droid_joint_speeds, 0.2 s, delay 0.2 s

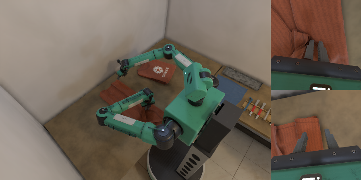R joints 95 15 -113 68 -93 56 55, 786 -65 93, 37 7 -93, 3 -100 -7, 46. L joints 81 20 -101 120 75 -83 -106, 391 8 35, -1 1 -100, -47 -88 0, 12. Torso joints 607. Base. Camera -82 602 1242, 44 -44 -78, -73 -68 -3

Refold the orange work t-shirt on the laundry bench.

[0.00, 0.00, 0.00, 0.00, 0.00, 0.00, 0.00, 0.58, 0.03, 0.22, -0.01, 0.01, 0.01, 0.04, -0.21, 0.89, 0.000, 0.000, 0.000, 0.00]
